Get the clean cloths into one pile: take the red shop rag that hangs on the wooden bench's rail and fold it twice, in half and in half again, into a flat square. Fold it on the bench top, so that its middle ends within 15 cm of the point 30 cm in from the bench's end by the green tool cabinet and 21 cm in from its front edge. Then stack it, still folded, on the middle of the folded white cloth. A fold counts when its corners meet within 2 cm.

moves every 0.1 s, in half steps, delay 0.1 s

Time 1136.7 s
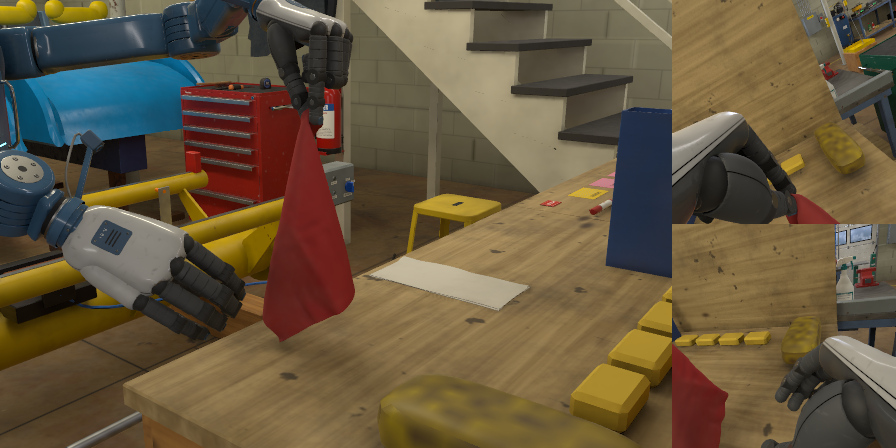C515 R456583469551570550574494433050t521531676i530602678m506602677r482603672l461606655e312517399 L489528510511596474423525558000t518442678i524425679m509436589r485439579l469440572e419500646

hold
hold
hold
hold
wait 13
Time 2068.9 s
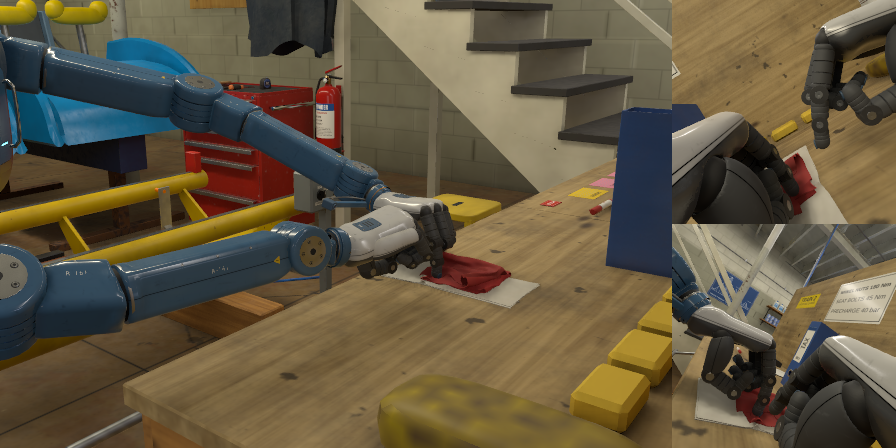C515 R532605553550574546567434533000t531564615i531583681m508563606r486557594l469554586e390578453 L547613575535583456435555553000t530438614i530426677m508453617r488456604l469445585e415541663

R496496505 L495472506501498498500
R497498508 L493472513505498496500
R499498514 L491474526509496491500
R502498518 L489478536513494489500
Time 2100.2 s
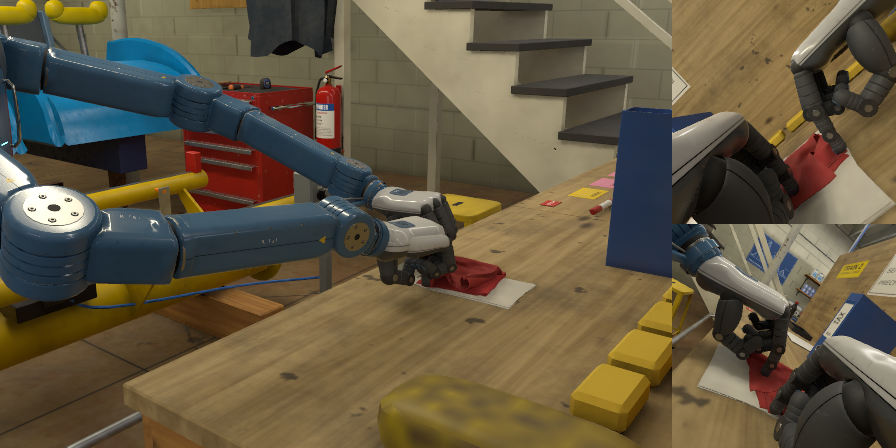C515 R539615554531589532573456552000t531564615i530583680m508563606r486557594l469554586e406561459 L551613584548583472438555556000t530438614i530425677m508453617r488456604l469445585e413541669

L496480502
L496482502
L499486502
L499490502
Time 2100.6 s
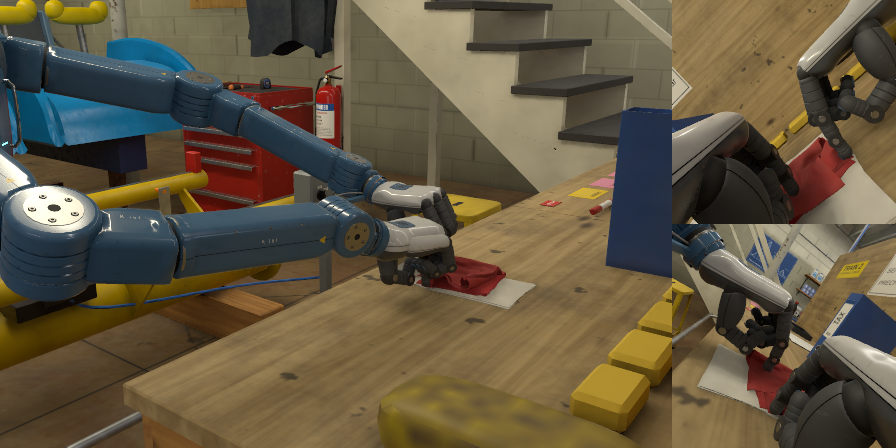C515 R539615554531589532573456552000t531564615i530583680m508563606r486557594l469554586e406561459 L551609584548583472438555556000t530438614i530426677m508453617r488456604l469445585e414539670

hold
L496496502
hold
hold
hold
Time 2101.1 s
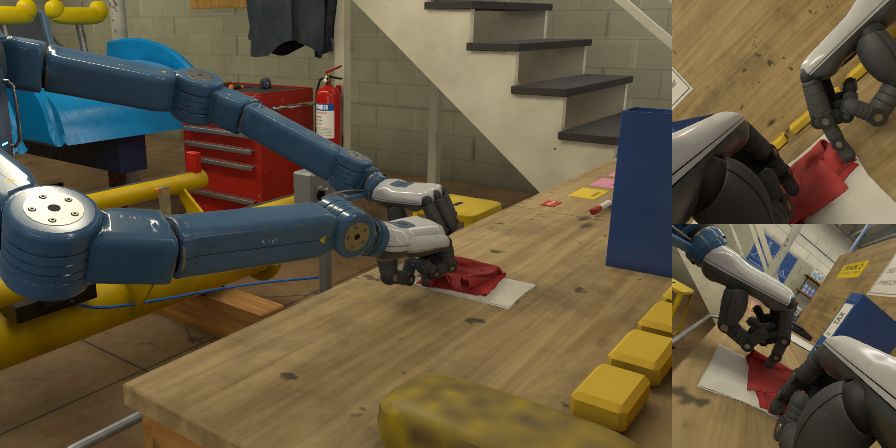C515 R539615554531589532573456552000t531564615i530583680m508563606r486557594l469554586e406561459 L552608584548583472438555556000t530438614i530426677m508453617r488456604l469445585e414537670

R495498504
R494492505
R493488507
R489486509
R483486510
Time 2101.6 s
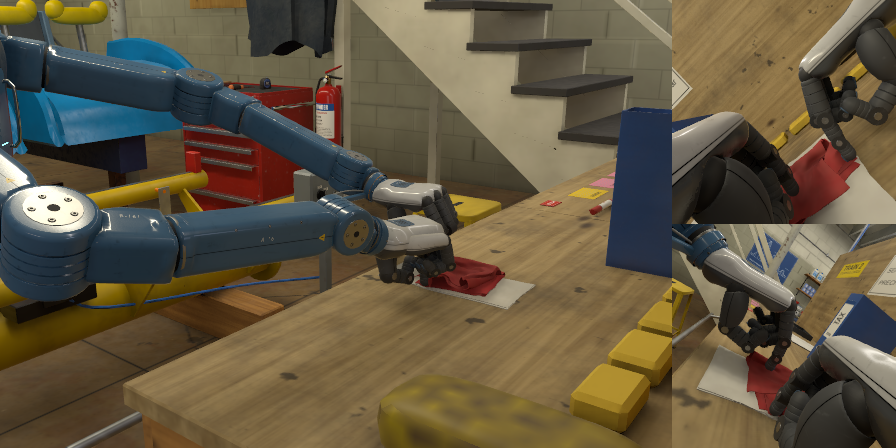C515 R538614555531590532573456552000t531564615i530581680m508563606r486557594l469554586e406561459 L552609584548583472438555556000t530438614i530426677m508453617r488456604l469445585e414537670

R480486508501500498500
R479484505504502495500
R478482496510506493500i500499499
R475480487517508487500
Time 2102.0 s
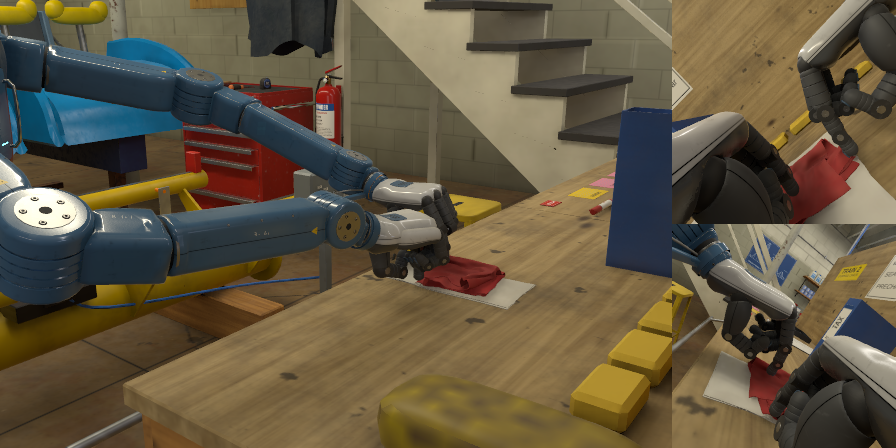C515 R535611556533589533573454551000t531564615i530580680m508563606r486557594l469554586e404562456 L552608584548583472438555556000t530438614i530426677m508453617r488456604l469445585e414537671

R476474478519508484500i500499499
R478476479519508484500i500497499
R483482486517508487500i500496498
R489488492511506491500
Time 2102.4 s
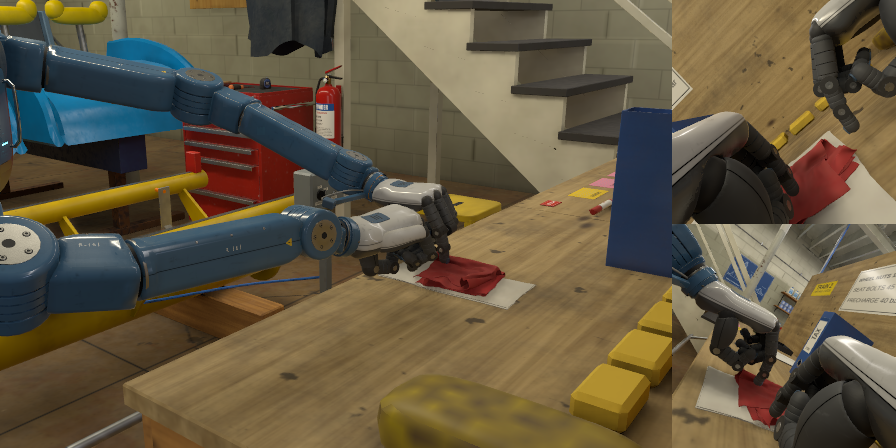C515 R532606552544580541570441540000t531564615i530578678m508563606r486557594l469554586e394570450 L552608584548583472438555556000t530438614i530426677m508453617r488456604l469445585e414537671

Ri500498499
R496496502
Ri500499500
hold
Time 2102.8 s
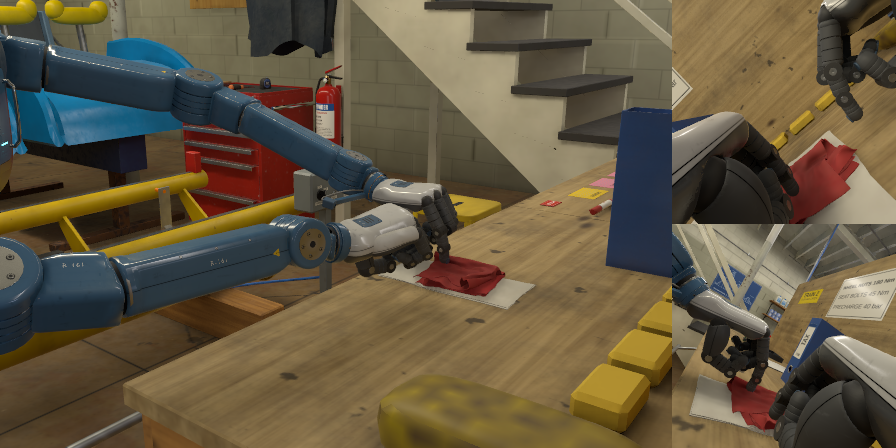C515 R531604551548576544569437535000t531564615i530574677m508563606r486557594l469554586e390575450 L552609584548583472438555556000t530438614i530426677m508453617r488456604l469445585e414537670

hold
R502498501498498499500 L496496499
R511498498 L494494498502500501500
R522496494494496498500 L492492494
R529498491491494499500 L490490490502500504500
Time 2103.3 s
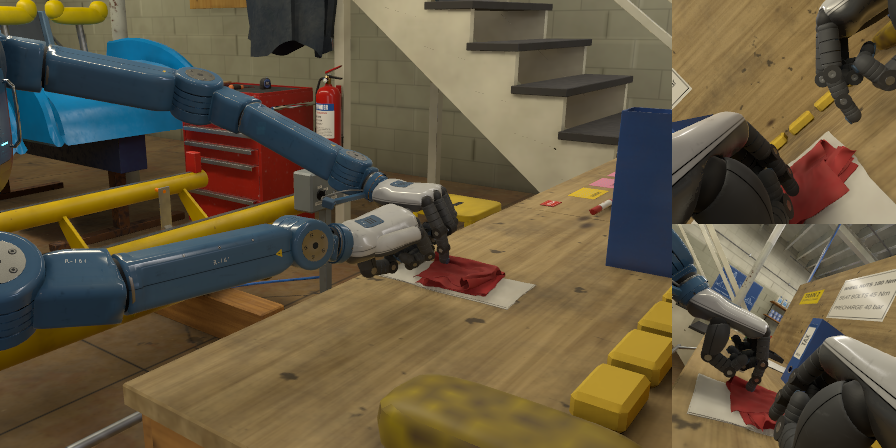C515 R532605550548576544568436536000t531564615i530574677m508563606r486557594l469554586e392573449 L551608584548583473438554557000t530438614i530426677m508453617r488456604l469445585e414537670

R527496490492494497500e554412497 L490492490
R520496490494496498500e543428502 L491490491502498501500
R518496488493498500500e525476513 L491496496503498502500
R517494493494498498500e512522528 L489492495
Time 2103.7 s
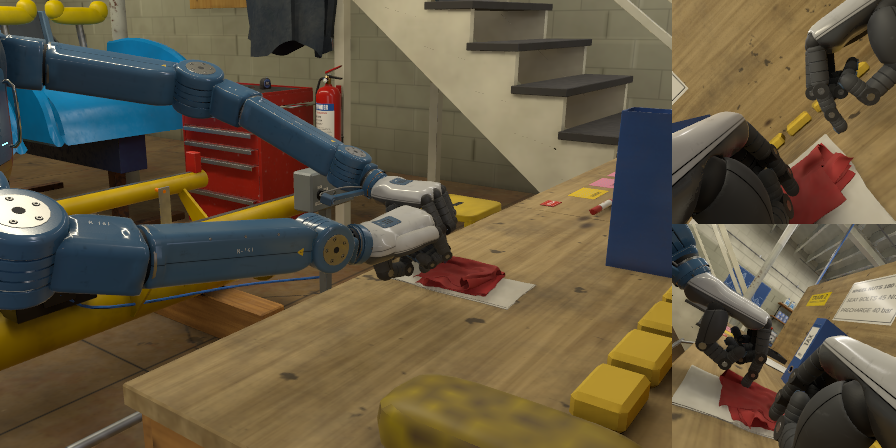C515 R539605547547577542566437542000t531564615i530574677m508563606r486557594l469554586e400558448 L550607582547585474437553557000t530438614i530426677m508453617r488456604l469445585e415533670

R518498498496496499500e505546541 L487494488502500501500
R525504496496498499500 L483498483
R527510497497498498500 L479500475500500503500
R526514499 L477502471
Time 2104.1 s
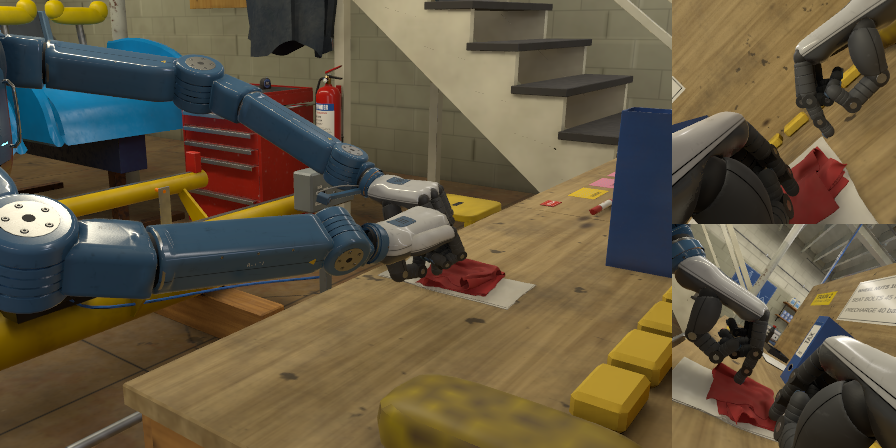C515 R544606545547579540565439546000t531564615i530574677m508563606r486557594l469554586e402563454 L548606579546585475436551557000t530438614i530426677m508453617r488456604l469445585e415530669

R524514498 L476502468
R524514498 L475502467
R520512500 L477502474
R514514501 L481506479
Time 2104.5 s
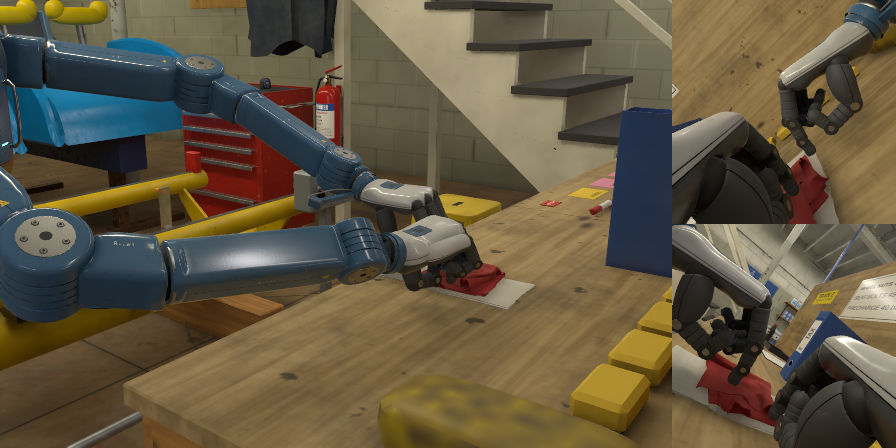C515 R551610544547579540564439547000t531564615i530574677m508563606r486557594l469554586e403570462 L544607572545586475435550557000t530438614i530426677m508453617r488456604l469445585e416530668

R509514501 L488508486
R503514502 L491508491
R500512503 L495506496
R499508502 L496506499
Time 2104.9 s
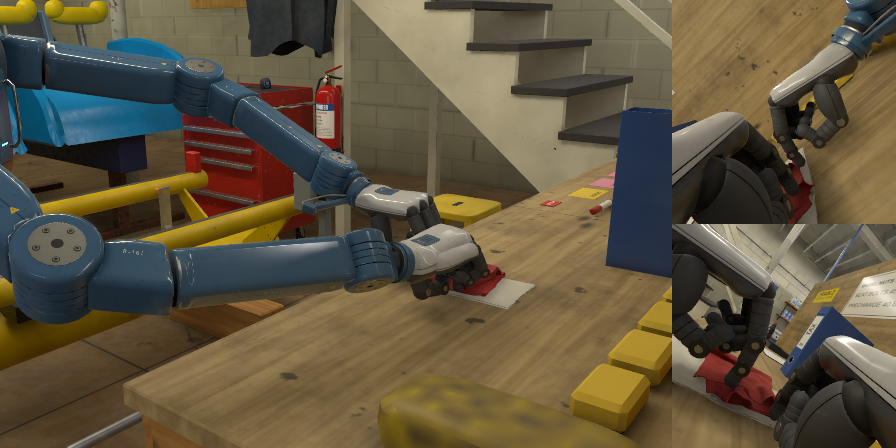C515 R553614544547579540564439547000t531564615i530574677m508563606r486557594l469554586e404573467 L541610568545586475435550557000t530438614i530426677m508453617r488456604l469445585e416532667

R498504503 L496504499
R497504500 L496502502
hold
hold
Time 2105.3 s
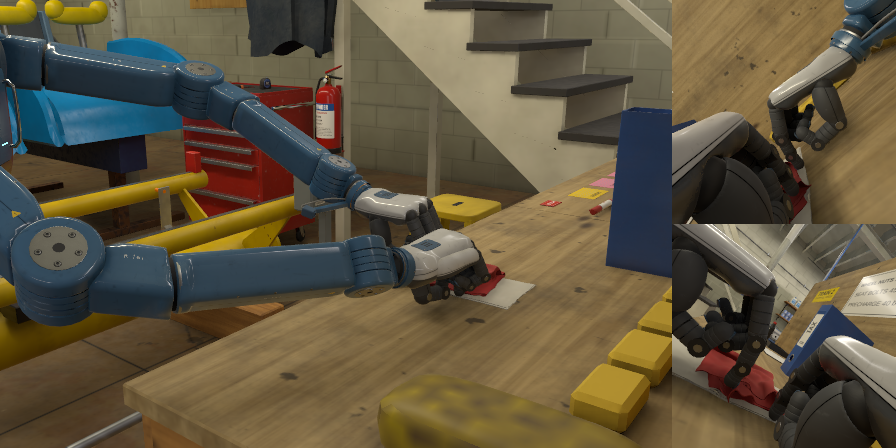C515 R554615544547579540564438546000t531564615i530574677m508563606r486557594l469554586e404574469 L541611567545586475435550557000t530438614i530426677m508453617r488456604l469445585e416533667

R498502503
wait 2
L497498500
L497500500
L499504502
L499504502
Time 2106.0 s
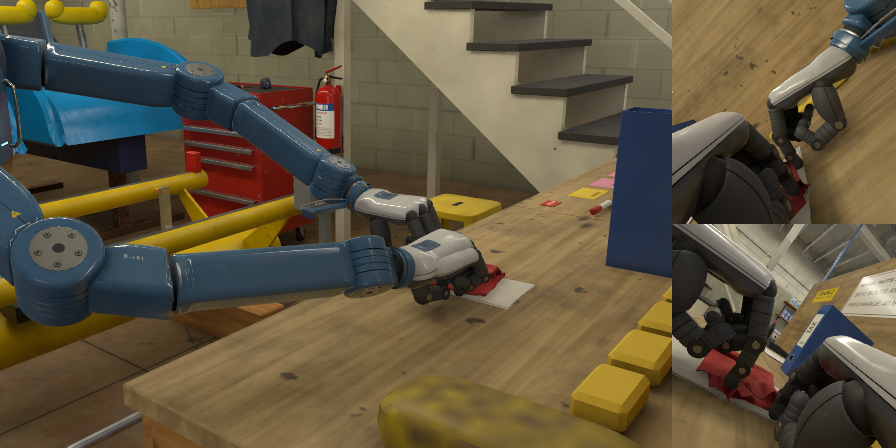C515 R554615544547579540564438546000t531564615i530574677m508563606r486557594l469554586e404574469 L541611567545586475435550557000t530438614i530426677m508453617r488456604l469445585e416534666

L497504500
L497504500
L499504502
hold
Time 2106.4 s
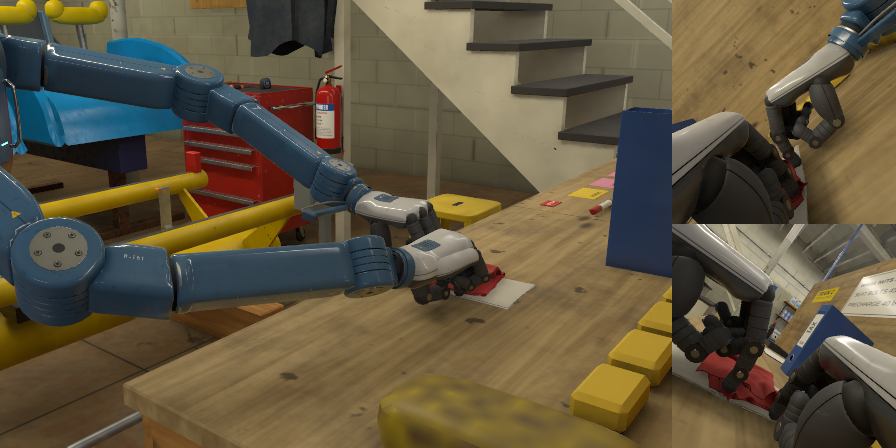C515 R554615544547579540564438546000t531564615i530574677m508563606r486557594l469554586e404574469 L541613567545586475435550557000t530438614i530426677m508453617r488456604l469445585e415535666

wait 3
R497504500
hold
hold
L496504502
L495504504
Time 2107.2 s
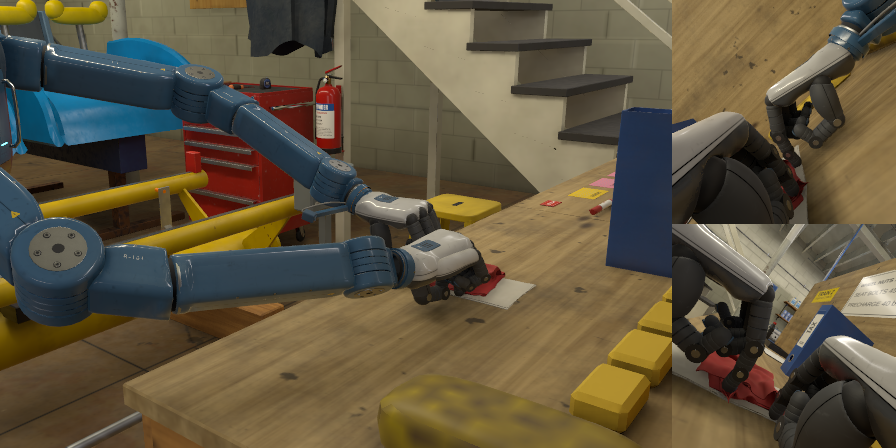C515 R554615544547579540564438546000t531564615i530574677m508563606r486557594l469554586e404575469 L541613567545586475436551557000t530438614i530426677m508453617r488456604l469445585e415536666

L495502506
L494502505
L493502507
L491502509
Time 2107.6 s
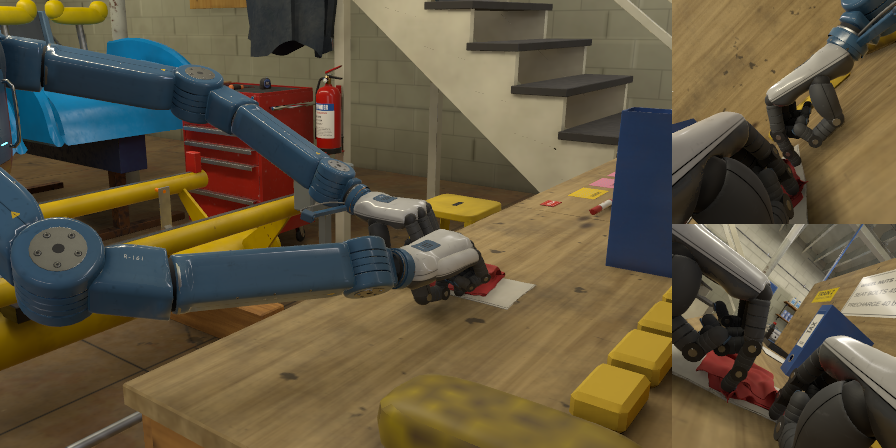C515 R554615544547579540564438546000t531564615i530574677m508563606r486557594l469554586e404575469 L540613568545586475436551557000t530438614i530424677m508453617r488456604l469445585e415536667

L491500509
L493500507
L494500505
hold
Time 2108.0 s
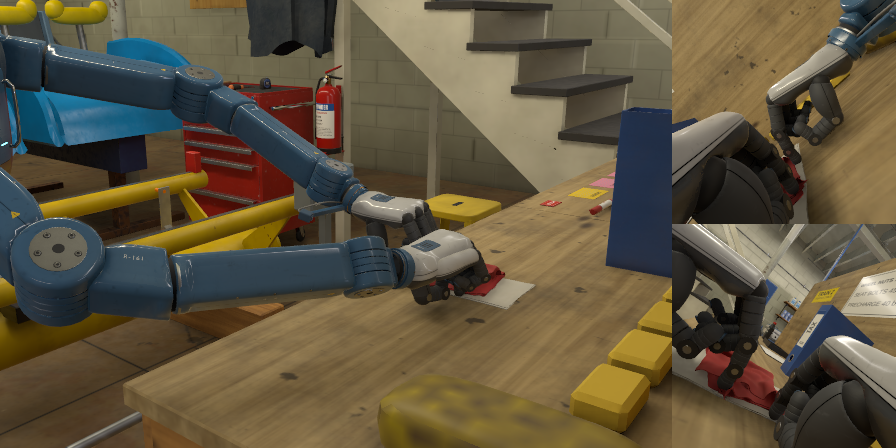C515 R554615544547579540564438546000t531564615i530574677m508563606r486557594l469554586e404575469 L539613569545586475436551557000t530438614i530423678m508453617r488456604l469445585e415536669

L495500504
hold
L498500503
hold
hold
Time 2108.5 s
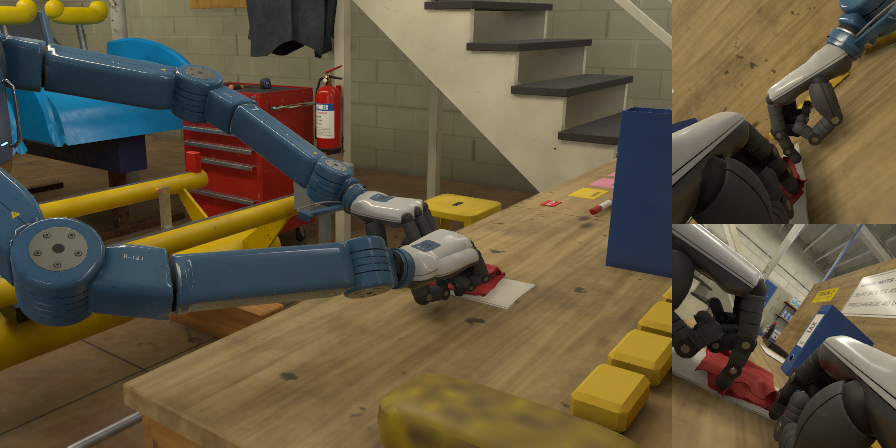C515 R554615544547579540564438546000t531564615i530574677m508563606r486557594l469554586e404575469 L539613569545586475436551557000t530438614i530423678m508453617r488456604l469445585e414536669

L496500505
hold
L495500506
L493500507e503498492
L491500509e501498496
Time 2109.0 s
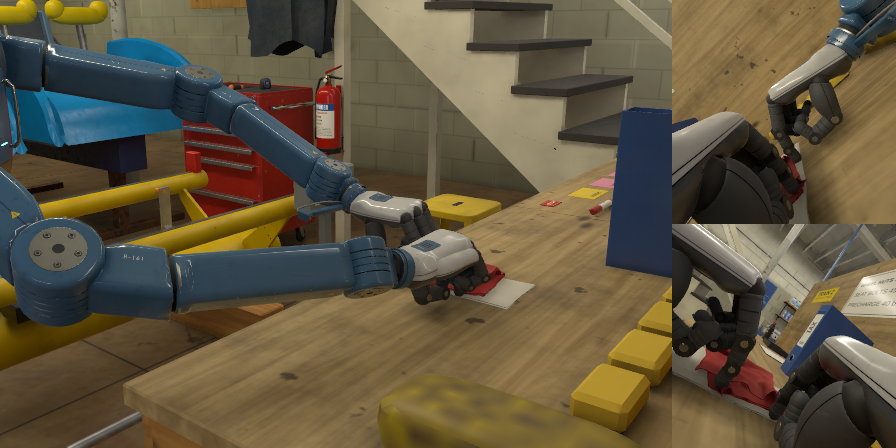C515 R554615544547579540564438546000t531564615i530574677m508563606r486557594l469554586e404575469 L539613570545586475435551557000t530438614i530423678m508453617r488456604l469445585e414536670

L491500509e501502496
L491500509e501502496
L491500509
L494500508
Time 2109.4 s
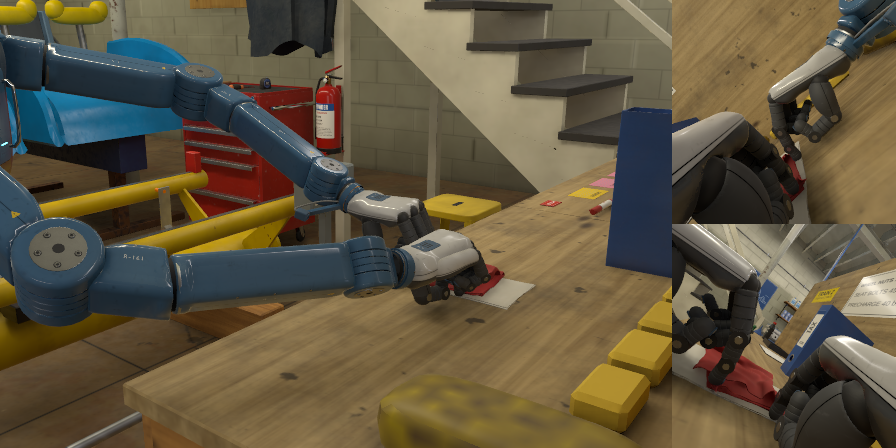C515 R554615544547579540564438546000t531564615i530574677m508563606r486557594l469554586e404575469 L537613571545586475436551557000t530438614i530424677m508453617r488456604l469445585e414535672

hold
L498500503
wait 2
L498496503
L498492503
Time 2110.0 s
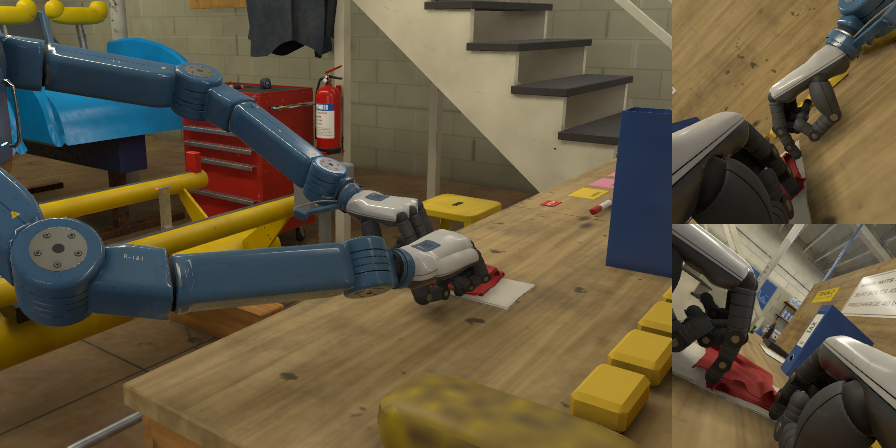C515 R554615544547579540564438546000t531564615i530574677m508563606r486557594l469554586e404575469 L537613572545586475436551557000t530438614i530424677m508453617r488456604l469445585e414535673

L499486502
L499480502
L497478508
L498478516500502497500
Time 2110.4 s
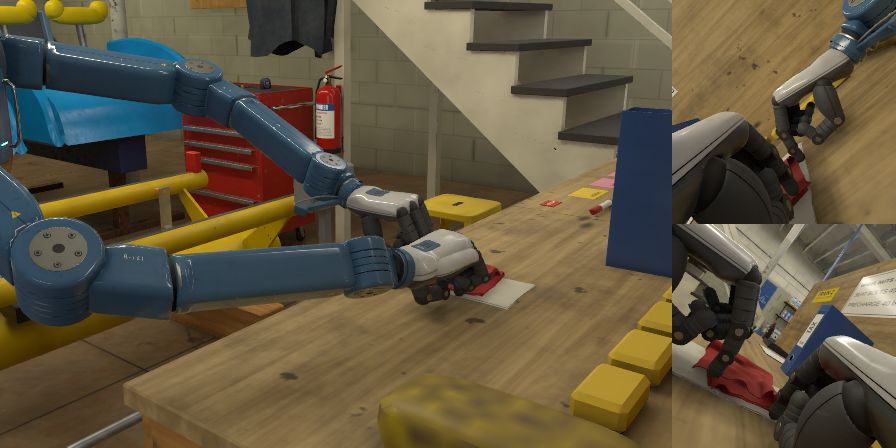C515 R554615544547579540564438546000t531564615i530574677m508563606r486557594l469554586e404575469 L537610572545586475436551557000t530438614i530426677m508453617r488456604l469445585e414533674

L501478530498502496500
L500482542495500496500
L501488547495500496500
L502496548495502496500
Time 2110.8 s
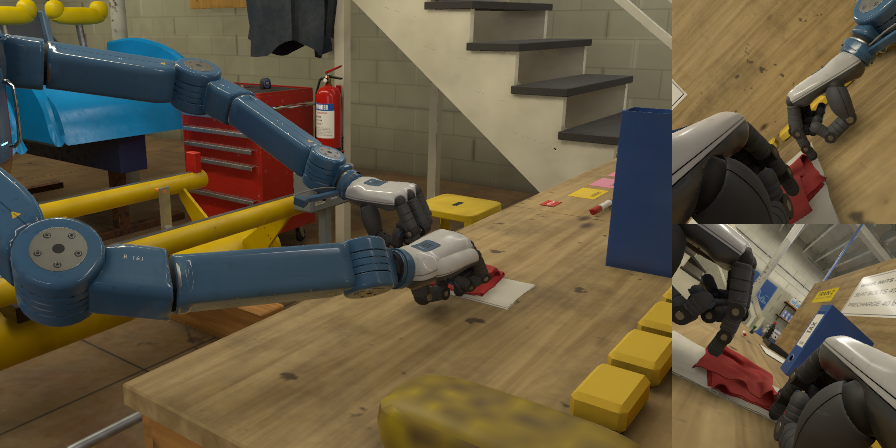C515 R554615544547579540564438546000t531564615i530574677m508563606r486557594l469554586e404575469 L537606579547584474437553557000t530438614i530426677m508453617r488456604l469445585e412532680

L502502546
L502506546498500499500
L501508540
L502510538
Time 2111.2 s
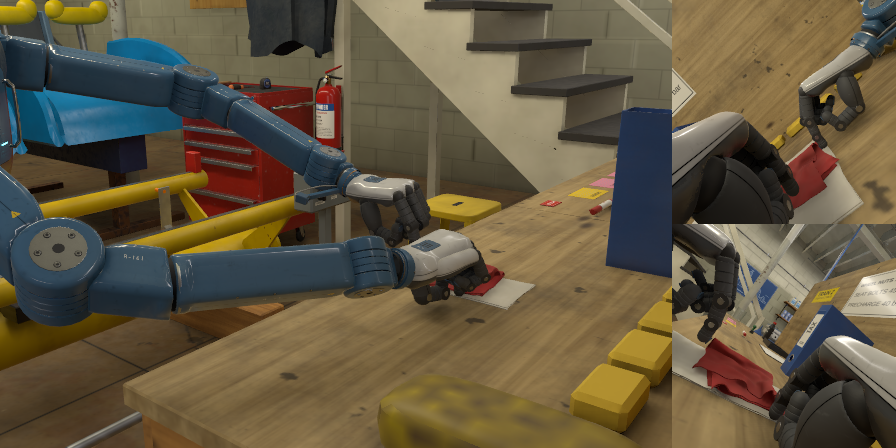C515 R554615544547579540564438546000t531564615i530574677m508563606r486557594l469554586e404575469 L538607588548583472438555556000t530438614i530426677m508453617r488456604l469445585e409536687

L501506530
L500502520
hold
hold
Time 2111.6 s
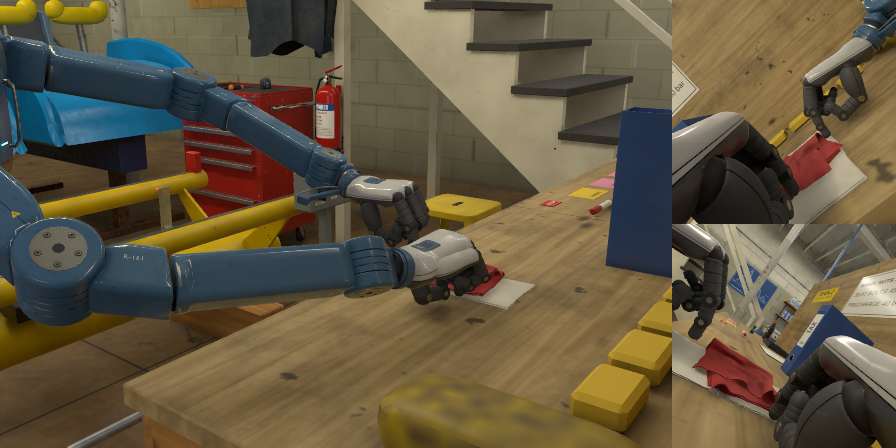C515 R554615544547579540564438546000t531564615i530574677m508563606r486557594l469554586e404575469 L538609594548583472438555556000t530438614i530426677m508453617r488456604l469445585e407538690

hold
R497500500 L498496496
R496494502 L497494488
R494482501 L496490475500500497500
R494472498 L495486467498500496500
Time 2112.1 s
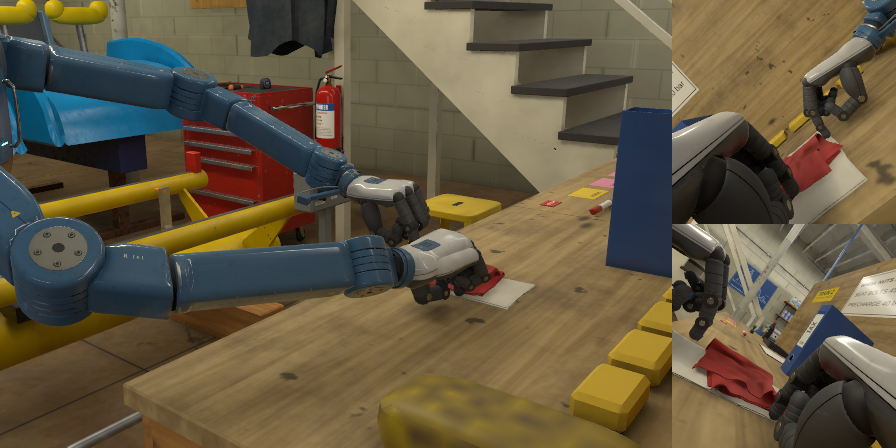C515 R554615544547579540564438546000t531564615i530574677m508563606r486557594l469554586e404574469 L538608592548583472438555556000t530438614i530426677m508453617r488456604l469445585e407538689

R493464500e511478491 L492486460
R492464504499498502500 L493488458497500498500
R495468511496494502500 L496492460
R497478518495490504500 L497498466
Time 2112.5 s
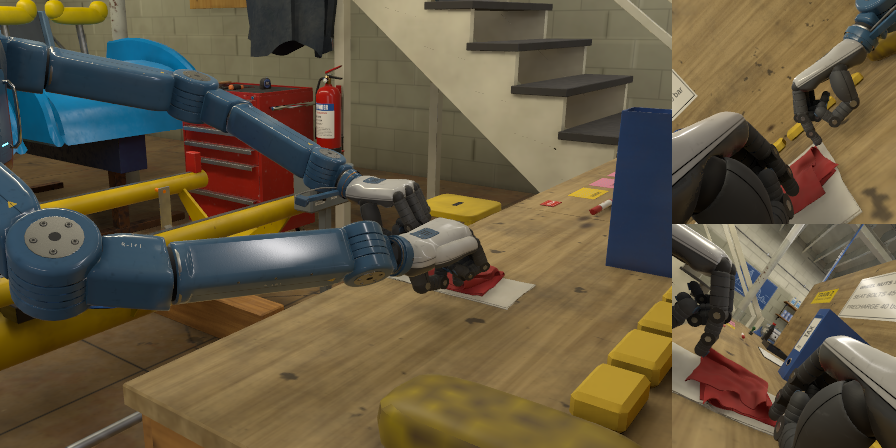C515 R553609544547579540564439547000t531564615i530574677m508563606r486557594l469554586e405569464 L538606584550582471439557555000t530438614i530426677m508453617r488456604l469445585e408540686

R500486527492488504500 L499502467
R500490534491486506500 L501506471500500497500
R502490538491484506500 L500506473
R503492534491484506500 L499506474
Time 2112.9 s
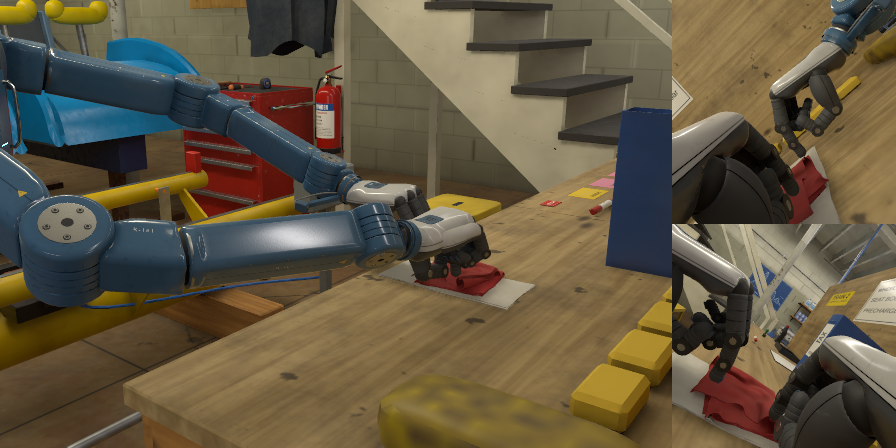C515 R553607550541582539561443555000t531564615i530574677m508563606r486557594l469554586e409566468 L539607576550581470440557555000t530438614i530426677m508453617r488456604l469445585e410542680

R501494530491486506500 L499508477
R498498523492490504500 L498510482
R498502516496494502500 L495512489500500500500
R496508512 L496512495
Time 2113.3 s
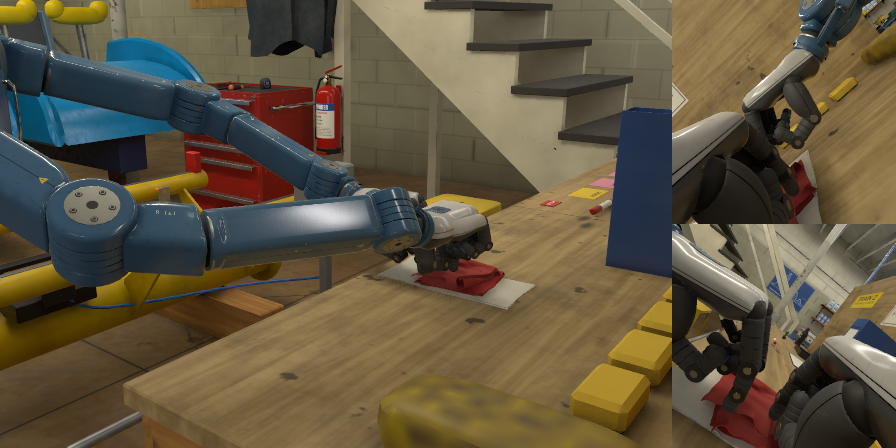C515 R553607556533586538557449565000t531564615i530574677m508563606r486557594l469554586e414562476 L539610571550581470440558555000t530438614i530426677m508453617r488456604l469445585e411545676

R497510510 L497512498
R497510508 L497512500
R496506505 L497508500
R498504503 L497502500
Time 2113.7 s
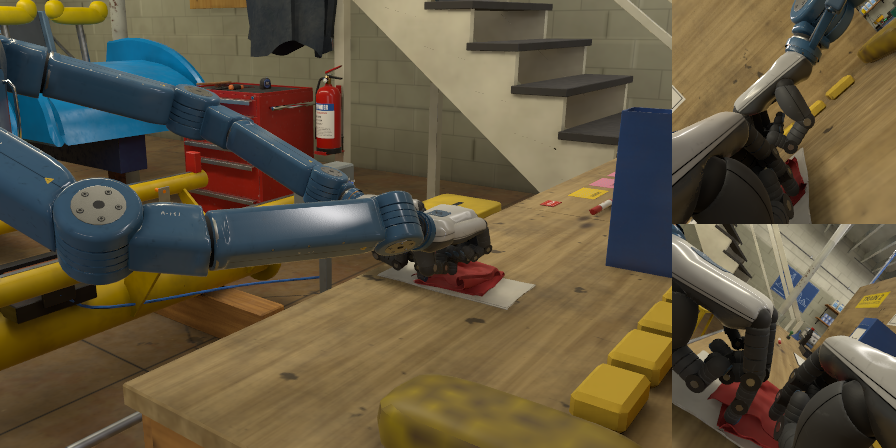C515 R553610558532587538556450566000t531564615i530574677m508563606r486557594l469554586e415563478 L539613570550581470440557555000t530438614i530426677m508453617r488456604l469445585e410548674

hold
R496498502
L497502500
hold
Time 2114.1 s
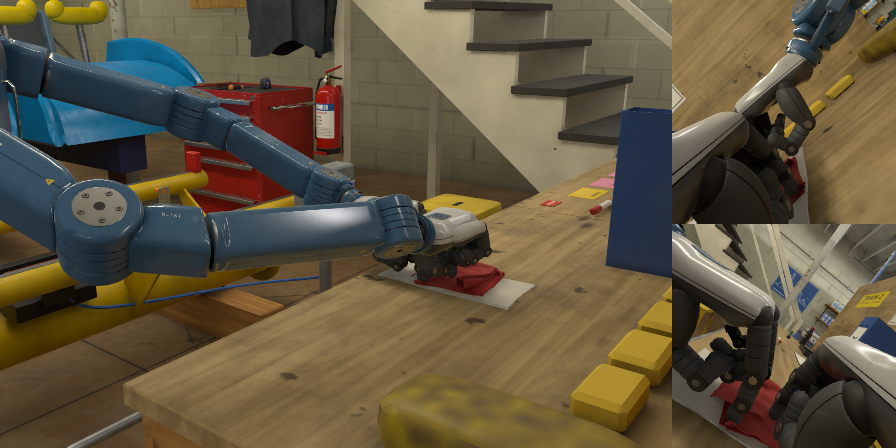C515 R553611558532587538557450566000t531564615i530574677m508563606r486557594l469554586e415564479 L539613570550581470440558555000t530438614i530426677m508453617r488456604l469445585e410548674

hold
R497498500
R497500500
R496504502
R498508503
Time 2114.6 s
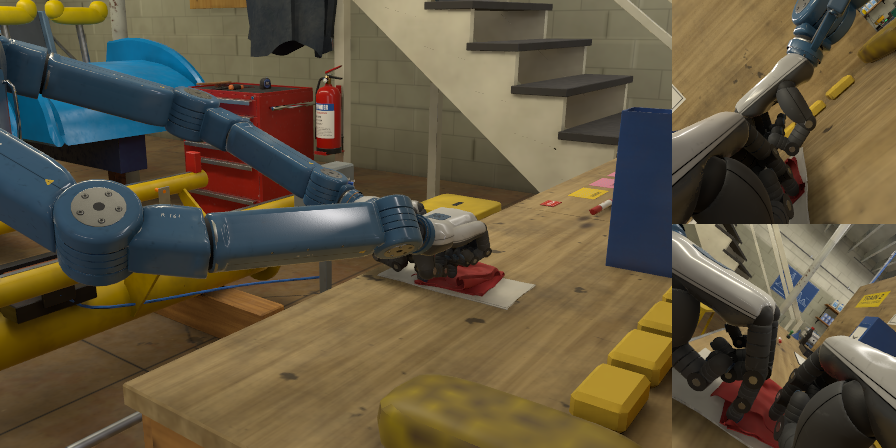C515 R553611558532587538557450566000t531564615i530574677m508563606r486557594l469554586e415564479 L539613570551581470440558555000t530438614i530426677m508453617r488456604l469445585e410548674

R498508503
R496508502
R494506501
hold
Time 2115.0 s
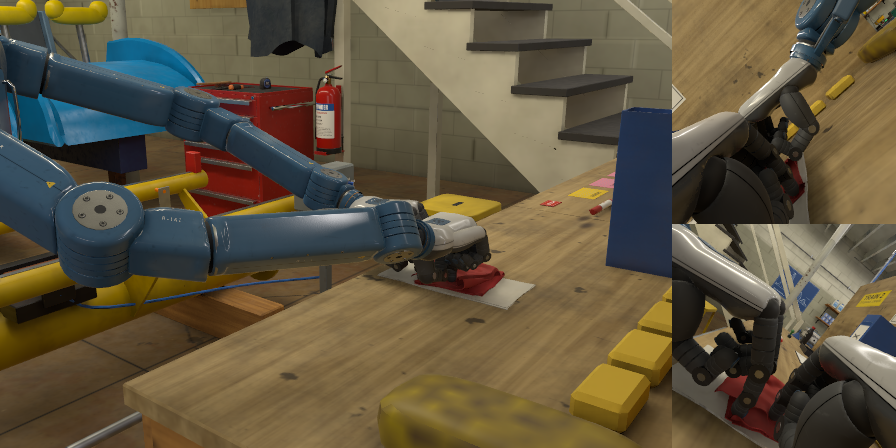C515 R553613558532587538556450566000t531564615i530574677m508563606r486557594l469554586e415565480 L539613570551581470440558555000t530438614i530426677m508453617r488456604l469445585e410548674

R497498500
hold
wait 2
R498498499
R501498498
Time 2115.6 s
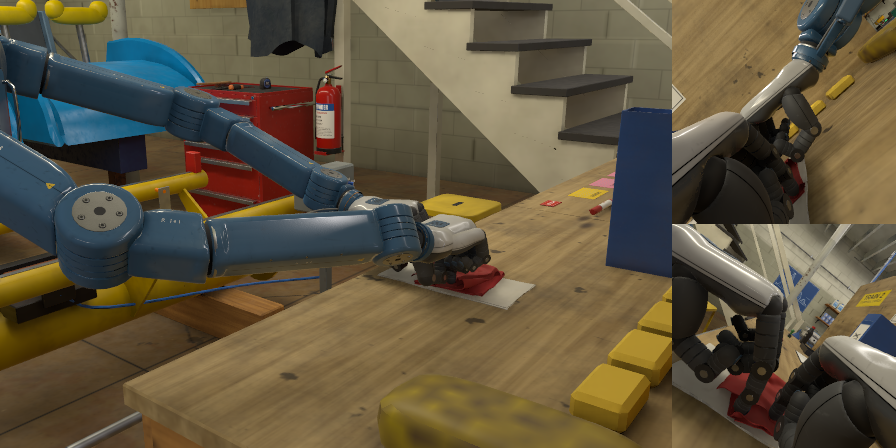C515 R553614558532587538556450566000t531564615i530574677m508563606r486557594l469554586e415566480 L539613570551581470440558555000t530438614i530426677m508453617r488456604l469445585e410549674

R502498497
R505498494
R506498492
R506498492
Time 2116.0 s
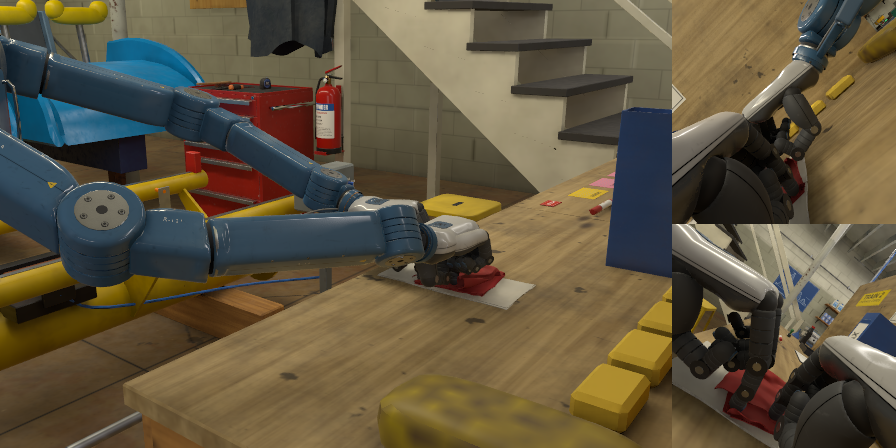C515 R554614557532586538556450565000t531564615i530574677m508563606r486557594l469554586e415565481 L539613570551581470440558555000t530438614i530426677m508453617r488456604l469445585e410549674

R506498492
R506498492
R504498495
R500498497
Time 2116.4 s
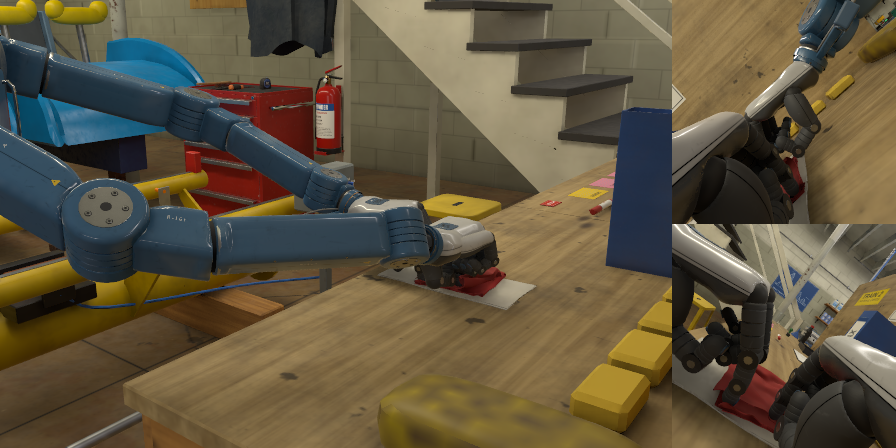C515 R556614555532586538556450565000t531564615i530574677m508563606r486557594l469554586e416565483 L539613570551581470440558555000t530438614i530425677m508453617r488456604l469445585e410549674

R498498499
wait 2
R498498499
R500498497
R501498496
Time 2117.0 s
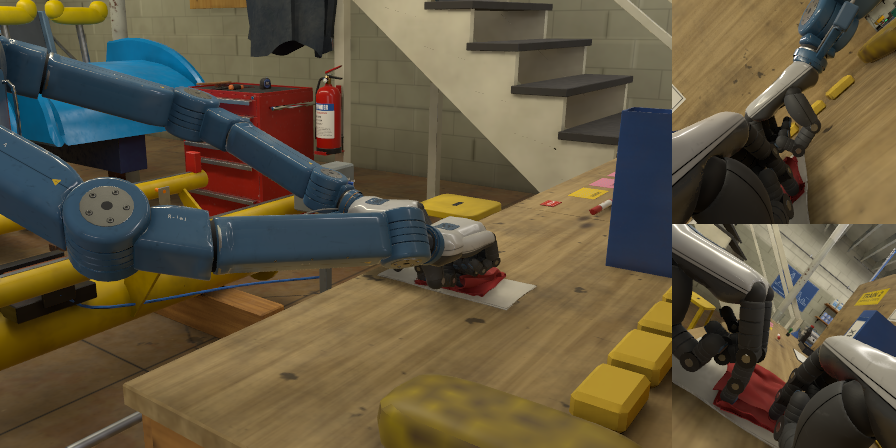C515 R557614554532587538556450566000t531564615i530574677m508563606r486557594l469554586e416564484 L539613570551581470440558555000t530438614i530425677m508453617r488456604l469445585e410549674

R504498495
R505498494
R505498494
R503498492
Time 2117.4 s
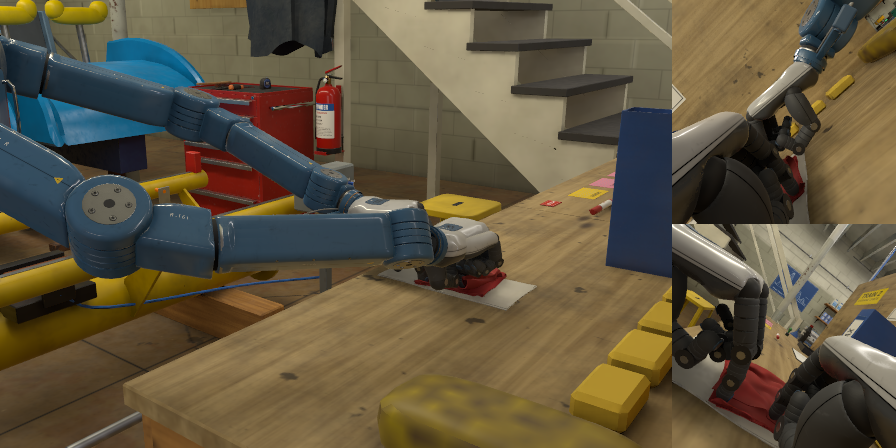C515 R558614553532586538556450565000t531564615i530575677m508563606r486557594l469554586e417564485 L539613570551581470440558555000t530438614i530425677m508453617r488456604l469445585e410549674

R504498495
R502498497
hold
R498498499
